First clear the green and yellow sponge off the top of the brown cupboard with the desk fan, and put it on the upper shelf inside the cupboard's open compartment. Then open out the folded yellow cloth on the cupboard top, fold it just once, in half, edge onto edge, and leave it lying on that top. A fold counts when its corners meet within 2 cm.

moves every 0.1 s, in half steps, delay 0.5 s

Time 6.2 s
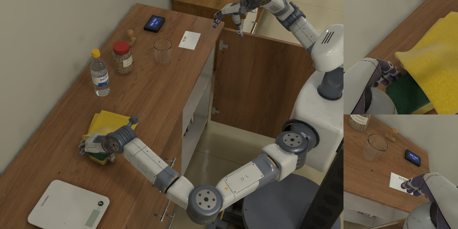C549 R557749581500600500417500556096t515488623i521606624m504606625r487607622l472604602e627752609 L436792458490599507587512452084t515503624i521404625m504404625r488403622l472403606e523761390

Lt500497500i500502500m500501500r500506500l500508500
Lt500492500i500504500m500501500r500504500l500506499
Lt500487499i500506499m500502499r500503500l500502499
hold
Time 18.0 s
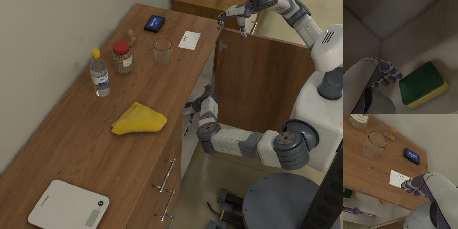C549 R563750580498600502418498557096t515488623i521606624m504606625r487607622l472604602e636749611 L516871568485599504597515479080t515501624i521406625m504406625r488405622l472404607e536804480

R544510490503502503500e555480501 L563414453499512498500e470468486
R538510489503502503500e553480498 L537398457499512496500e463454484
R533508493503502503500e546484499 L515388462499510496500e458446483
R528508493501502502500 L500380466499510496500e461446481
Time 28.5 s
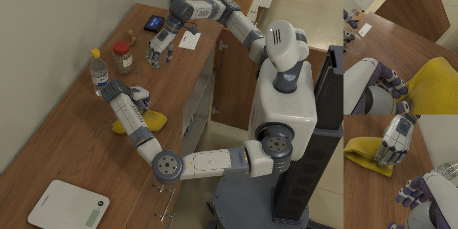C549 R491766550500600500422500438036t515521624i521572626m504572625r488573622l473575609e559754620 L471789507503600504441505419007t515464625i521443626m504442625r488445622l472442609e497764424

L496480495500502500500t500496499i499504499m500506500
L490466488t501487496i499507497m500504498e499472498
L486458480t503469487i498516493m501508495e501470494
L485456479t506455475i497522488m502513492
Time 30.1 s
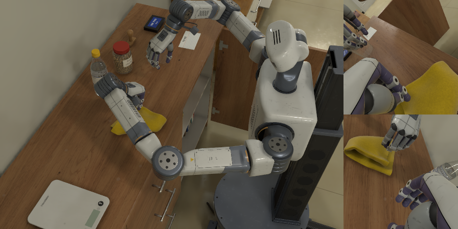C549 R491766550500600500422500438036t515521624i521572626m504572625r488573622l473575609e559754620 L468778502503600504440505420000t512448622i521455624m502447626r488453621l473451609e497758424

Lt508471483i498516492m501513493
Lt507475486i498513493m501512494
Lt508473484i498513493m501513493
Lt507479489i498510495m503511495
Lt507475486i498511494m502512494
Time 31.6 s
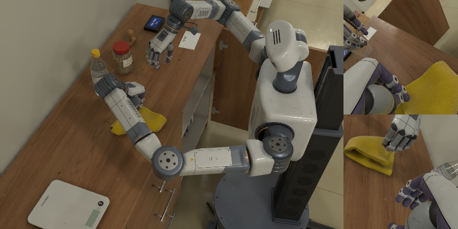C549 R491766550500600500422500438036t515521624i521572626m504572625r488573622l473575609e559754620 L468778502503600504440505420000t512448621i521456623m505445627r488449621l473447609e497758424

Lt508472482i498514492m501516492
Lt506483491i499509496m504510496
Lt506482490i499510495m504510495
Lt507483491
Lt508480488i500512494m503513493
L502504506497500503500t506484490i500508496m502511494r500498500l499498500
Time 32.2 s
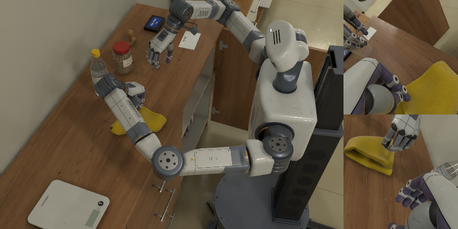C549 R491766550500600500422500438036t515521624i521572626m504572625r488573622l473575609e559754620 L468778502503600504440505420000t512445620i521456623m501448626r488450621l473447609e497758424

L507510518492500506500t504501499i500495501m501500498r499491501l499493501
L513520531488500510500t502523504i501482502m501488499r500489500l499489500
L516530538482500513500t502531505i500478502m501487499r500486500l500486500
L515538534483500511500t502530506i501479503m501488500r500488500l500491500
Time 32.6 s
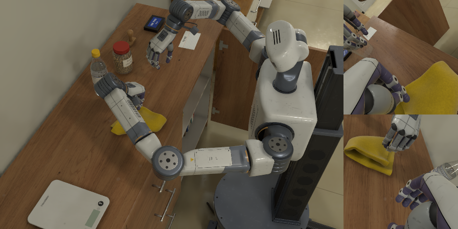C549 R491766550500600500422500438036t515521624i521572626m504572625r488573622l473575609e559754620 L468778502503600504440505420000t513445620i520456623m503447627r488449621l473447609e497758424

L509542521i501481504m501492500r500492500l501492500
L502540506i500494501
L499532498
L499520498
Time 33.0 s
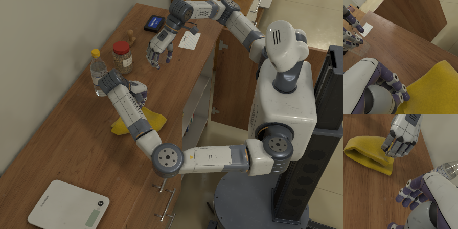C549 R491766550500600500422500438036t515521624i521572626m504572625r488573622l473575609e559754620 L470783508496600495440493420007t513461622i521442624m503436625r487436621l472434609e497757428

hold
hold
hold
L500504500
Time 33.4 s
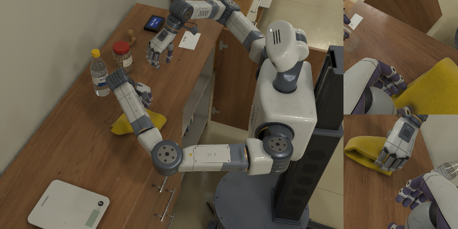C549 R491766550500600500422500438036t515521624i521572626m504572625r488573622l473575609e559754620 L471789509495600492441491420028t515475624i521432625m504431625r487431622l473429609e496760429

L500506500
hold
hold
hold
L497502497t500495500i500505500m500504500r500505500l500505500
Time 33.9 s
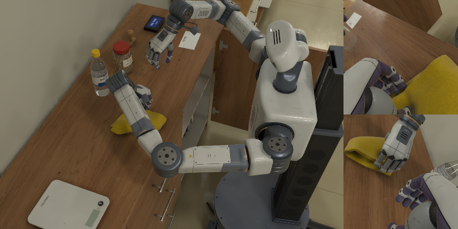C549 R491766550500600500422500438036t515521624i521572626m504572625r488573622l473575609e559754620 L471790509494600492441491420029t515475624i521432625m504431625r487431622l473429609e496761429

L495502494
L494502492i500505500m500504500r500505500l500505500
L495502494t500496500i500505500m500505500r500505500l500505500
L495502494t500497500i500505500r500505500l500506500
L495502494t500497500i500506500m500505500r500505500l500506500
Lt500497500i500506500m500505500r500505500l500506500
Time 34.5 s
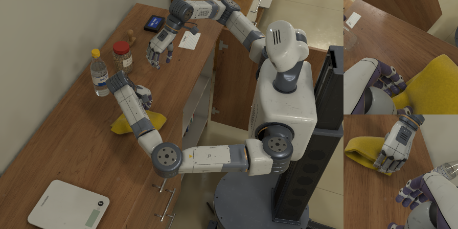C549 R491766550500600500422500438036t515521624i521572626m504572625r488573622l473575609e559754620 L471791509494600492440491420025t515473624i521434626m504433625r487433622l473431610e497761429

Lt500497500i500506499m500505500r500505500l500506500
Lt500497500i500507499m500505500r500505500l500506500
Lt500496500i500507499m500505500r500505500l500506500
Lt500495500m500505500r500505500l500506500
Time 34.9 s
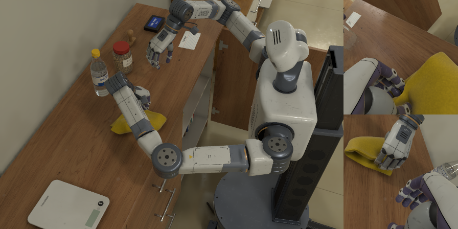C549 R491766550500600500422500438036t515521624i521572626m504572625r488573622l473575609e559754620 L470791507494600492440491420014t515468624i521440626m504438625r487439622l472438610e497761428

Li499507499m500505500r500505500
Lt500498500i499503499m500506500r500506500
L499500498m500506499
L497492497t500490497i499507497m500503498e499486498
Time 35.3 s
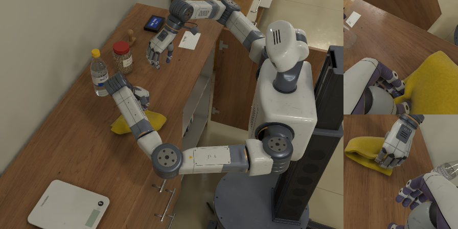C549 R491766550500600500422500438036t515521624i521572626m504572625r488573622l473575609e559754620 L470791507494600492440491420006t515466625i522445626m504444625r487446622l472446610e497761428

L495480494t502477492i499514495m501505496
L490464488t504466485i498520492m501508495
L486454480t505464482i498522490m501510494
L485454479m501510495
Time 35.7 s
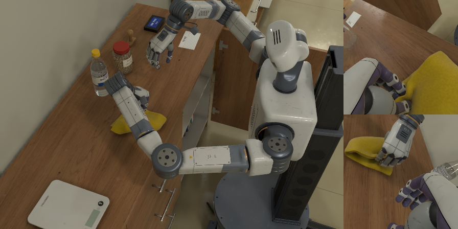C549 R491766550500600500422500438036t515521624i521572626m504572625r488573622l473575609e559754620 L470791507494600492440491420004t515466625i521446626m504449626r487452622l472450610e497761428

L486460483
L492478491i498522490
Lt505466483
hold
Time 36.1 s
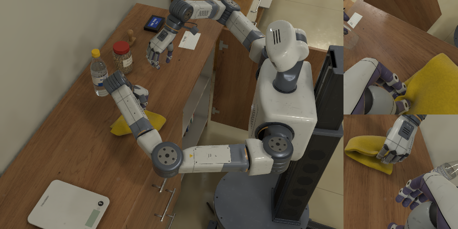C549 R491766550500600500422500438036t515521624i521572626m504572625r488573622l473575609e559754620 L468786506495600492441491420000t515463625i522448626m504448626r487453622l472450610e497757427

L500500500
hold
R497502497 L500500497500496500500
R494504492500498500500 L502500493500490500500
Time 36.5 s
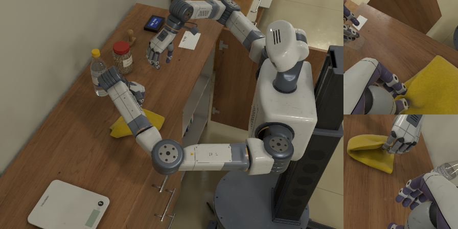C549 R491766550500600500422500438036t515521624i521572626m504572625r488573622l473575609e559754620 L466780503495600493441491420000t514462624i521447626m504448626r487453622l472450610e497754427

R488506486498494501500 L503500485503482500500
R485508482498492501500 L505498478503472500500
R480512475498492501500 L505498472504466499500
R477516470498490501500 L507496471504462499500
R472518463497488503500 L506498469504462499500e513502437
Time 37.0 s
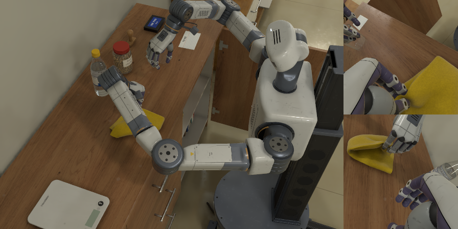C549 R490767550500600500422500437036t515521624i521572626m504572625r488573622l473575609e559754620 L466780502495600492443491419000t514462624i521447626m504449626r487453622l472450610e497754426

R470518460495486504500 L506498469503462497500e517500436
R468520459497486505500e466510478 L506498469503462497500
R468522459497488505500e471510480 L507500471503460497500
R470520457495488504500 L507498471504460499500
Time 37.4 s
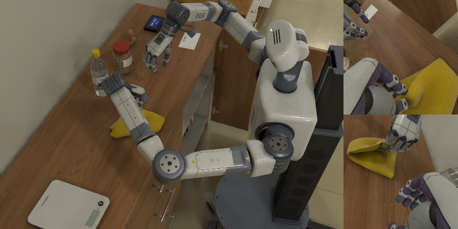C549 R487769545499600499426499433036t515521624i521572626m504572625r488573622l473575609e555755618 L467779498496600494461493408000t514462624i521448626m504448626r487453622l472450610e498756416

R470524457495490504500 L511502473503462500500
R470522457495490504500 L512500474503462500500
R471524456494490505500 L515502477503462500500m501511494
R474524456494490505500 L516502479503460500500
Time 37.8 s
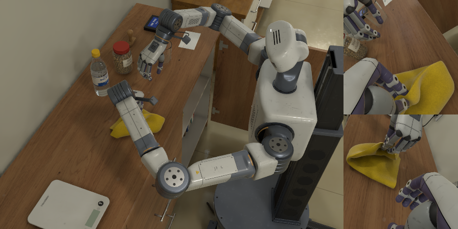C549 R481772537497600496432495427036t515521624i521572626m504572625r488573622l473575609e548757614 L469779492499600495485495401000t513462624i521448626m504448626r487453622l472450610e501755405

R474526456494490505500 L517500480503460500500
R473522458494492505500 L517500480503460500500
R475522461495494504500 L519502479503462500500
R479518465495494504500 L517502480501462502500
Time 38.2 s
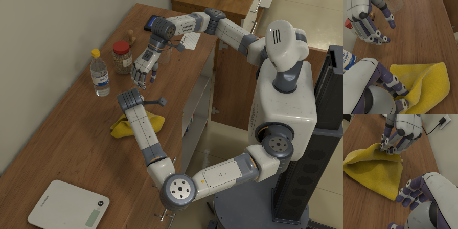C549 R475777529495600493438491422036t515521624i521572626m504572625r488573622l473575609e543760609 L471779487500600497511497401000t513462624i521448626m504448626r487453622l472450610e505756395

R484516472495494504500 L517502480500464500500
R488512479 L513502484500468500500
R490510485498496501500 L510502487502476499500
R494506489498498501500 L506500492500484500500
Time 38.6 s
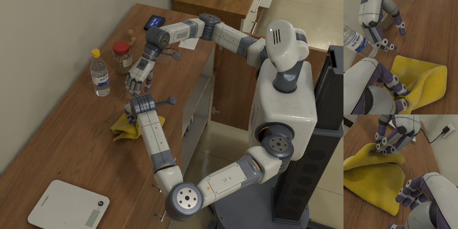C549 R470781521492599489442486419036t515521624i521572626m504572625r488573622l473575609e538764604 L474779483500600499537499407000t512462624i521448626m505447626r487453622l472450610e510755387

hold
R499500498
hold
hold
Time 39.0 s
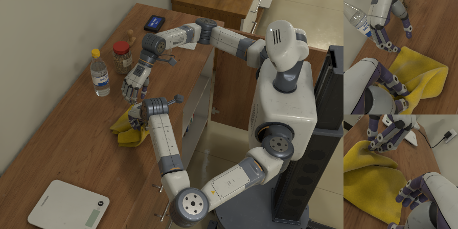C549 R467784516491599486445484418036t515521624i521572626m504572625r488573622l473575609e535766601 L477780480500600500556500417000t512462624i521449626m505447626r487453622l472450610e513754383

R500512500
R501526502
R501538502e509514508
R501538502e508512506
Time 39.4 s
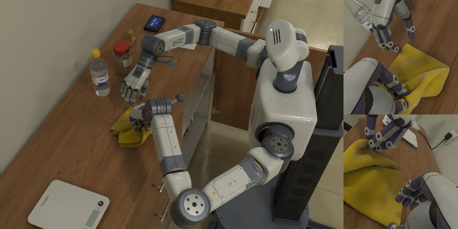C549 R467784515491599486446483418036t515521624i521572626m504572625r488573622l473575609e535767601 L477780480500600500558500419000t512462624i521449626m505447626r487453622l472450610e513754383

R500532500
R501524502
hold
hold
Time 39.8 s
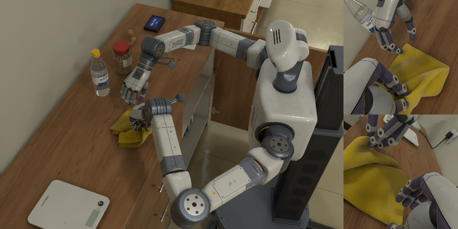C549 R467788516491599486446483418036t515521624i521572626m504572625r488573622l473575609e535768601 L477780480500600500558500419000t512462624i521449626m505447626r487453622l472450610e513754383

R500504500
hold
hold
R497504497t500504500i500494500m500495500r500495500l500495500
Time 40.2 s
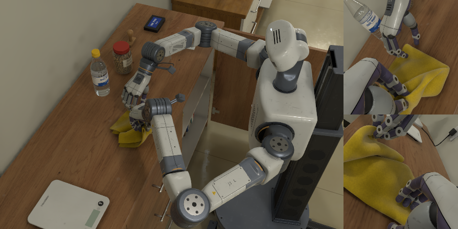C549 R467793516491599486446483418036t515522624i521572626m504572625r488573622l473575609e536770602 L477780480500600500558500419000t512462624i521449626m505447626r487453622l472450610e513754383

R495504494
R494506492t500505500i500494500m500495500r500495500l500495500
R494504492t500504500i500494500m500494500r500495500l500495500
R494504492t500504500i500494500m500495500r500495500l500495500
R495504491t500504500i500493500m500495500r500495500l500495500
R495504491t500504500i500493500m500494500r500494500l500495500
R496504493t500505500i500493500m500495500r500495500l500495500
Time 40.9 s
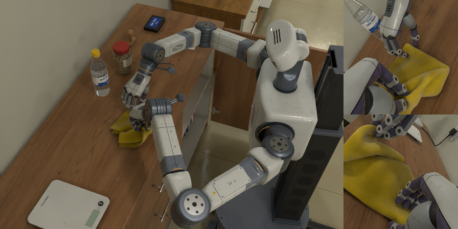C549 R466793515491599486446483418027t515525624i521567626m504568625r488568622l473570609e536770601 L478780480500600500558500419000t512462624i521449626m505447626r487453622l472450610e513754383

R496504495t500505500i500493499m500495500r500494500l500495500
Rt500505500i500492499m500495500r500494500l500495500
Rt500506500i500493499m500495500r500494500l500495500
Rt500506500i500493499m500494500r500494500l500495500
